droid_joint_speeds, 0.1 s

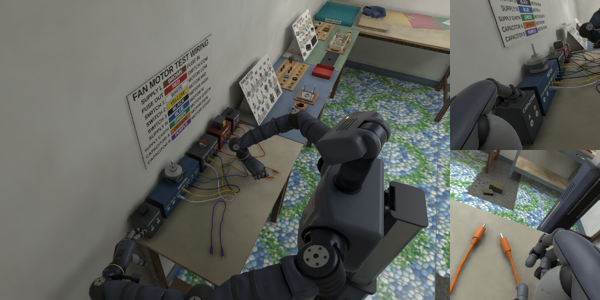R joints 61 55 -89 84 -81 101 52, 368 -366 22, -14 -18 -97, -94 34 7, 12, tips 17 28 107, 17 67 108, 6 43 74, -10 40 66, -21 39 59. L joints 64 31 -55 27 132 -85 -76, 639 240 152, -16 -58 -80, -44 76 -47, 96, tips 15 12 123, 21 -106 124, 4 -106 125, -13 -107 122, -28 -104 102. Torso joints 736. Camera 188 613 1166, 25 -67 -70, -93 -36 1

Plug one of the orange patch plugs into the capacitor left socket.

[-0.03, 0.07, 0.02, 0.03, 0.09, -0.05, 0.58, 0.87, 0.000, 0.000, 0.000, 0.000, 0.000, 0.000, 0.000, 0.000, 0.000, 0.000, 0.000, 0.000, 0.000, 0.000, 0.000, 0.01, -0.02, 0.00, -0.04, 0.00, -0.01, -0.01, 0.00, 0.000, 0.000, 0.000, 0.000, 0.000, 0.000, 0.000, 0.000, 0.000, 0.000, 0.000, 0.000, 0.000, 0.000, 0.000, 0.000]
